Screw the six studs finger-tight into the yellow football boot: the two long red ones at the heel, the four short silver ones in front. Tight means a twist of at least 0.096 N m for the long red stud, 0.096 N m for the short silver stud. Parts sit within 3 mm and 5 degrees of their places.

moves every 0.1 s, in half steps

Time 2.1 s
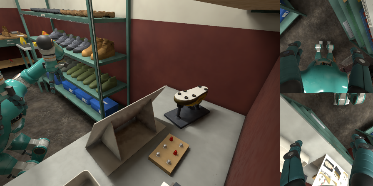C530 R380596356500600500482500598126t500425646i512574647m488574647e325563312 L385598431500600500519500402126t500575645i512426647m488426647e359575492

hold
R500496500 L500496500
R498490500e493486505 L500490500e498490498
R498480500e487472508 L498480500e496478499
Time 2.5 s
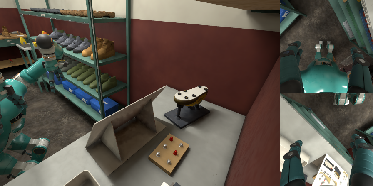C530 R380594356500600500482500598126t500425646i512574647m488574647e325562312 L385596431500600500519500402126t500575645i512426647m488426647e359574492

R498470500e485462508 L498470500e494470499
R500464500e487456508 L498464500e491462497
R500456500e491454507 L500456500e491458495
R500450500500500498500e493454507 L500448500500500498500e491454491
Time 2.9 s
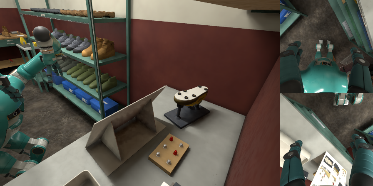C530 R380585356500600500482500598126t500425646i512574647m488574647e322552314 L385587431500600500519500402126t500575645i512426647m488426647e357566491

R500450500e495456505 L500450498e491454493
R500454498e496458503 L500456498e491456493
R500458498e498460502 L500460500e491458495
R500462500e498462502 L500462500e493460497
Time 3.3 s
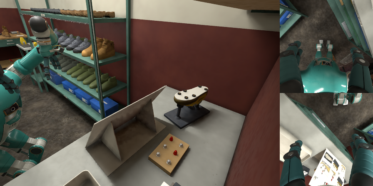C530 R380574355501600500482500598126t500425646i512574647m488574647e321543315 L384577431501600500519500402126t500575645i512426647m488426647e355556490

R500462500e496460503 L500460500e493460497
R500458500e496458503 L500456500e493458495
R498458500e496458503 L498458500e491458497
R498458500e496460503 L498460500e491460497
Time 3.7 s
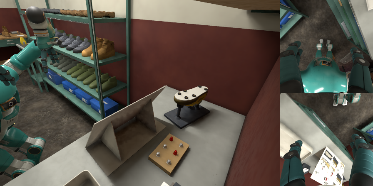C530 R379565355501600500482500598126t500425646i512574647m488574647e321533316 L384568431501600500519500402126t500575645i512426647m488426647e353547489

R500460500e496460503 L500460500e493460495
R500462500e496458501 L500460500e493460495
R500460500e494456501 L500458500e491458497
R498456500e494454501 L498456498502500498500e491456495
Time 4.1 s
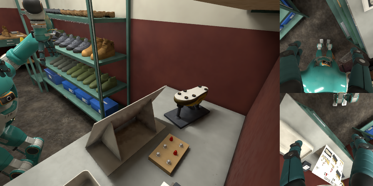C530 R379556356501600500482500598126t500425646i512574647m488574647e320524317 L384558431501600500519500402126t500575645i512426647m488426647e351537488

R498456500500500498500e492454501 L498456498e489456496
R500458500e492454501 L498456500e489456496
R498458500e492454501 L500460500e489458498
R498456500e492452501 L500458500e487456496
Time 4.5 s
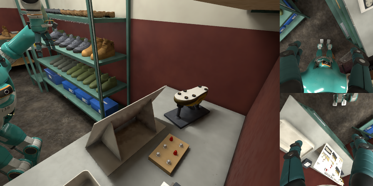C530 R379547356502600500482501598126t500425646i512574647m488574647e318513317 L384550431502600501519500402126t500575645i512426647m488426647e349527487

R498458500e492452501 L498458500e485454494
R500460498e494454501 L498458500e483456493
R500460500e494454501 L500460500e480456491
R502464500e496456501 L502464500e478460489
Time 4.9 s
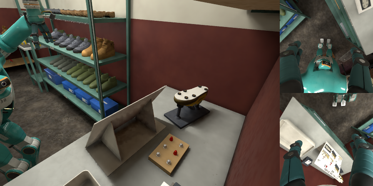C530 R378537356502600500482501598126t500425646i512574647m488574647e317503318 L383539431502600501519500402126t500575645i512426647m488426647e345517485

R504470499e498458502 L504470499e478462487
R504480501500500502500e499466504 L504482501e478472487
R506494501e505482503 L506496501498500502500e488488490
R508502501500500502500e510498500 L509504503499500504500
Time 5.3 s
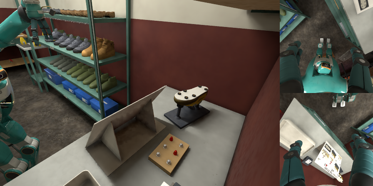C530 R380534356500600500482500598126t500425646i512574647m488574647e317495319 L384536431500600500519500402126t500575645i512426647m488426647e341511482

R506504501 L506506501
hold
hold
hold
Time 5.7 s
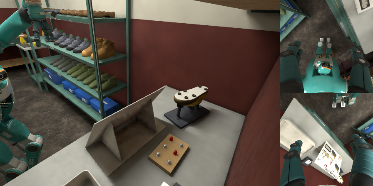C530 R380534356500600500482500598126t500425646i512574647m488574647e319496319 L385537431500600500519500402126t500575645i512426647m488426647e341512481

L498496500
B501501497
B504504491
B507507483
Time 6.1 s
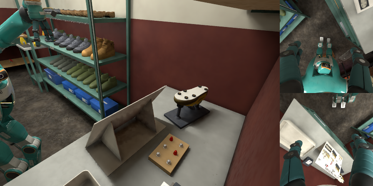C530 R380534355500600500484500599126t500425646i512574647m488574647e318496319 L386537430500600500517500401126t500575645i512426647m488426647e343512481

B511510476
B514513469
B516516463
B519518457
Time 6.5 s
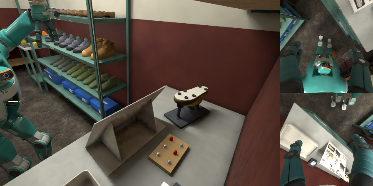C530 R379534352500600500494500600126t500425646i512574647m488574647e314496322 L393537426500600500507500400126t500575645i512426647m488426647e353512481

B522520451
B525522445
B527524440
B529526435
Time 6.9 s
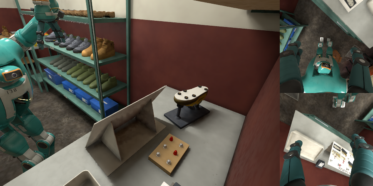C530 R376534347500600500511500599126t500425646i512574647m488574647e307496328 L403537417500600500489500401126t500575645i512426647m488426647e373512479

B531528431
B532529428
B534530425
B536531421
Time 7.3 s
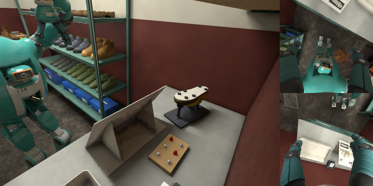C530 R371534342500600500531500595126t500425646i512574647m488574647e299496338 L411536406500600500469500405126t500575645i512426647m488426647e397512470

B537531420
B537531419
B537532419
B537533418
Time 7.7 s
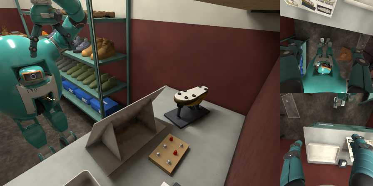C530 R365534336500600500553500585126t500425646i512574647m488574647e294496351 L420537388500600500447500415126t500575645i512426647m488426647e422512455

B538533418
B537532419
B536531421
B534529424
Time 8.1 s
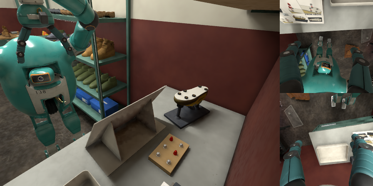C530 R357534333500600500573500569126t500425646i512574647m488574647e292496365 L423537370500600500427500431126t500575645i512426647m488426647e442512433

B533528427
B532528430
B529527435
B527525439
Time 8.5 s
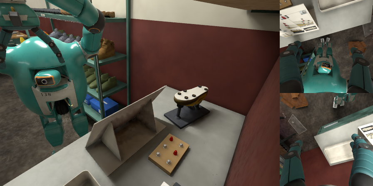C530 R349534332500600500587500549126t500425646i512574647m488574647e294496377 L422537352500600500413500451126t500575645i512426647m488426647e454512412

B525522444
B522520450
B519518456
B517516462
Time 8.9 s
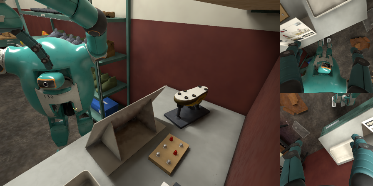C530 R344534332500600500593500536126t500425646i512574647m488574647e296496385 L419537340500600500407500464126t500575645i512426647m488426647e460512394

B514513469
B511510476
B507507482
B504504489
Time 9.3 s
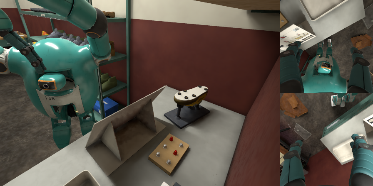C530 R342534332500600500596500529126t500425646i512574647m488574647e298496389 L417537336500600500404500470126t500575645i512426647m488426647e462512385

B501503495
B496506490
B491513475
B486521460
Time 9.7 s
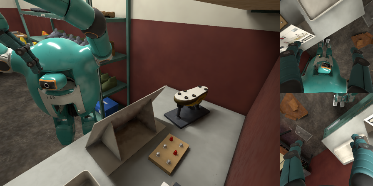C530 R339534336500600500597500525126t500425646i512574647m488574647e298496395 L414537336500600500403500475126t500575645i512426647m488426647e462512384

B483527451
B483528449
B485525455
B489519466
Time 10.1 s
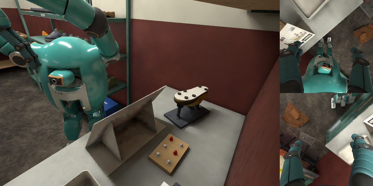C530 R334534357500600500600500509126t500425646i512574647m488574647e302496419 L409536346500600500400500490126t500575645i512426647m488426647e462512384

B494510482
hold
hold
hold
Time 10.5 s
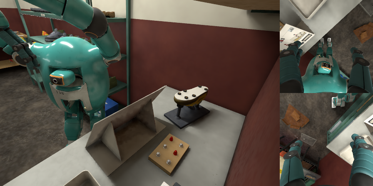C530 R333534359500600500600500508126t500425646i512574647m488574647e303496424 L407537346500600500400500492126t500575645i512426647m488426647e462512384

hold
hold
hold
hold
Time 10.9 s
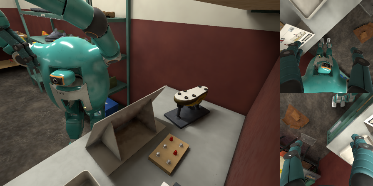C530 R333534359500600500600500508126t500425646i512574647m488574647e303496424 L408536346500600500400500492126t500575645i512426647m488426647e462512384

hold
E509501
E531505
E562509
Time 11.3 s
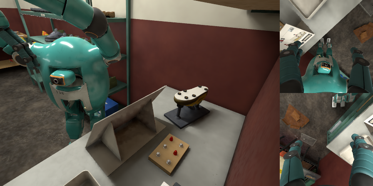C530 R333534359500600500600500508126t500425646i512574647m488574647e303496424 L408536346500600500400500492126t500575645i512426647m488426647e462512384

E595514
E621518
E638521
E643522
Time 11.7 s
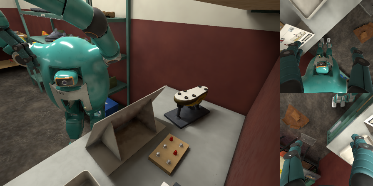C530 R333534359500600500600500508126t500425646i512574647m488574647e303496424 L407536346500600500400500492126t500575645i512426647m488426647e462512384

E635520
E616517
E587513
E552508
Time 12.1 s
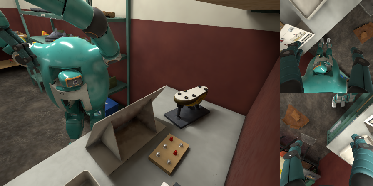C530 R333534359500600500600500508126t500425646i512574647m488574647e303496424 L407536346500600500400500492126t500575645i512426647m488426647e462512384

hold
hold
hold
hold
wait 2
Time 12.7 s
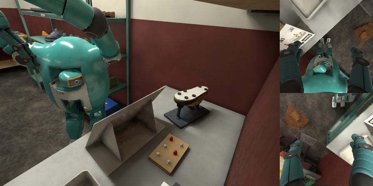C530 R333534359500600500600500508126t500425646i512574647m488574647e303496424 L407536346500600500400500492126t500575645i512426647m488426647e462512384

L514504504t500496500i500504500m500504500e519494505
L530510509500498500500t500488500i500512500m500512500e542488510
L551516512t500488500i500512500m500512500e565486516
L568522513500496500500t500490500i500511500m500511500e580484525
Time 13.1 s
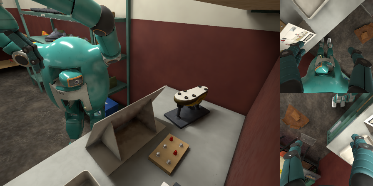C530 R333534359500600500600500508126t500425646i512574647m488574647e303496424 L412538347500600500400500492117t500568646i512434647m488434647e471510386

L585524518500496500500t500493500i500511500m500511500e594480539
L598528520500496500500t500494500i500511500m500511500e598486543
L600532524501496502500t500494500i500511500m500511500e600506539
L599532525501496502500t500494500i500511500m500511500e593516537
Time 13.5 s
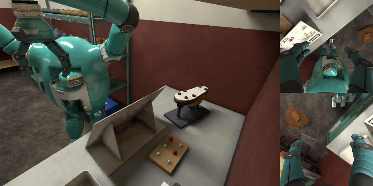C530 R333534359500600500600500508126t500425646i512574647m488574647e303496424 L434545352500600499401500488092t500557646i512449647m488449647e492508395

L597534523502496499500t500493500i500511500m500511500
L597526523t500492500i500511500m500511500
L597524523502496499500t500491500i500512500m500512500
L602524522t500491500i500512500m500512500
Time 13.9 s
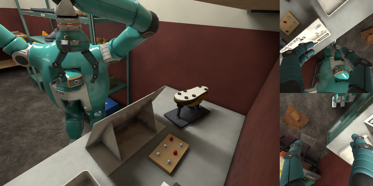C530 R333534359500600500600500508126t500425646i512574647m488574647e303496424 L456551357500600500401500485070t500549646i512461647m488461647e511513404

L599524519500496500500t500491500i500512500m500512500
L599524519500496500500t500492500i500512500m500512500e558524558
L599522519t500489500i500507500m500507500e551520562
L602522522502496499500t500488500i500506500m500506500
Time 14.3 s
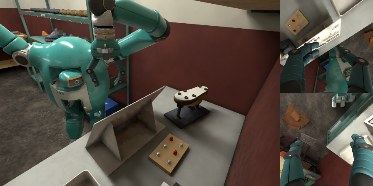C530 R333534359500600500600500508126t500425646i512574647m488574647e303496424 L478557362500600500401500483047t500538646i512474647m488474647e524519417

L603524521t500488500i500504500m500504500
L602524519500496500500t500494499i500502499m500502499
L602522519t500496499i500505499m500505499
L599522519500496500500t500496500i500501500m500501500
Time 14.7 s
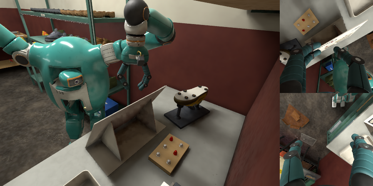C530 R333534359500600500600500508126t500425646i512574647m488574647e303496424 L501562366499600500402499480032t500527645i512478646m488478646e533525430

L599524516500496497500t500497500i500501500m500501500
L600526514500496497500t500494498i500503499m500503499
L601530518500496500500t500499500i500501500m500501500
L600534521500496500500t500496499i500502499m500503499
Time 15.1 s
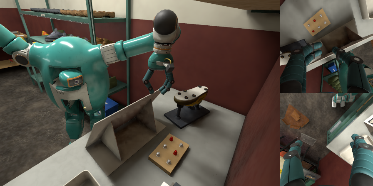C530 R333534359500600500600500508126t500425646i512574647m488574647e303496424 L524568370499600500403499477025t500523645i512481646m488481646e537530440

L598542520499496498500t500500501i500498501m500498501
L588552518499496498500
L572568515
L551584512502496499500
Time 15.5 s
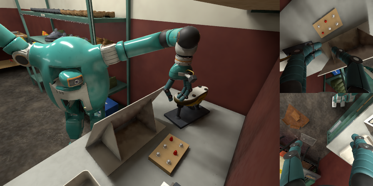C530 R333534359500600500600500508126t500425646i512574647m488574647e303496424 L542578374500600500403499475026t500522645i512479647m488480647e539533448

L530598509
L515604506499496498500
L505602503497496500500
L501598502498496501500
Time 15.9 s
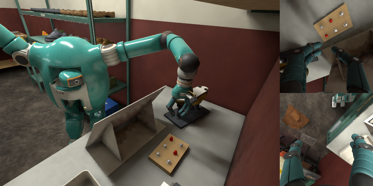C530 R333534359500600500600500508126t500425646i512574647m488574647e303496424 L548599375500600500404500472027t500523645i512479647m488479647e540535449

L500594500500496500500
L500586500499496498500
L498570501499496498500
L498552501500496500500
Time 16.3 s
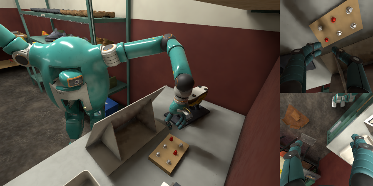C530 R333534359500600500600500508126t500425646i512574647m488574647e303496424 L548621376500600500405500469027t500523645i512479647m488479647e540538446

L498538501
L500526500
L500512500
L500506500
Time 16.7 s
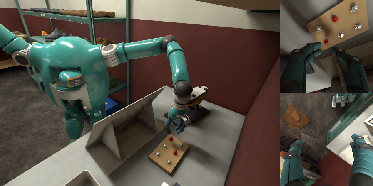C530 R333534359500600500600500508126t500425646i512574647m488574647e303496424 L548627376500600500405500468027t500523645i512479647m488479647e541539444

hold
L500500500500498500500
hold
hold
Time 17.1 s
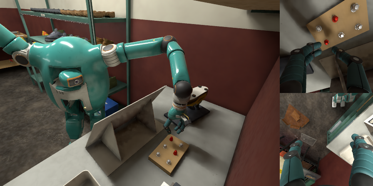C530 R333534359500600500600500508126t500425646i512574647m488574647e303496424 L548628376500600500406500467027t500523645i512479647m488479647e540539444

L500512500
L502526499
L500536500
L500542500
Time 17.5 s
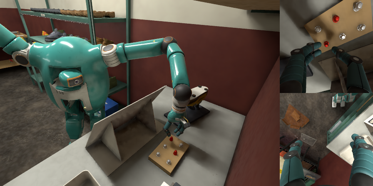C530 R333534359500600500600500508126t500425646i512574647m488574647e303496424 L548631375500600500406500467027t500523645i512479647m488479647e541541442

L500538500
L499530498
L497520500
L498512501
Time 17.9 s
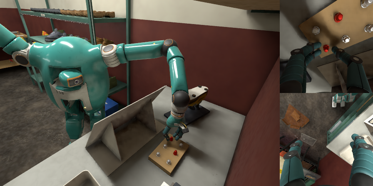C530 R333534359500600500600500508126t500425646i512574647m488574647e303496424 L547639375500600501406500467027t500523645i512479647m488479647e541543439

L498506501
hold
L500500500
hold
hold
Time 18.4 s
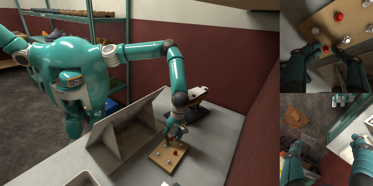C530 R333534359500600500600500508126t500425646i512574647m488574647e303496424 L547640376500600500406500467027t500523645i512479647m488479647e541543439

L500504500
L500508500
L501508502
L501508502
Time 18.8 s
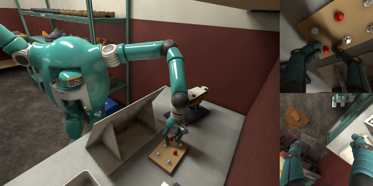C530 R333534359500600500600500508126t500425646i512574647m488574647e303496424 L547641376500600500406500467026t500523645i512479647m488479647e541544439

L500500500
hold
L500500500
Li500499500
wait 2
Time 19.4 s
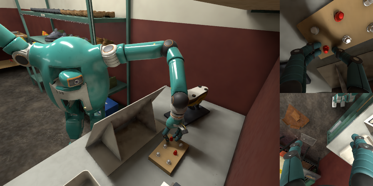C530 R333534359500600500600500508126t500425646i512574647m488574647e303496424 L547641376500600500406500467027t500523645i512479647m488479647e541544439

Lt500495500i500505500m500505500
hold
Lt500495500i500505500m500506500
Lt500495500i500505500m500506500
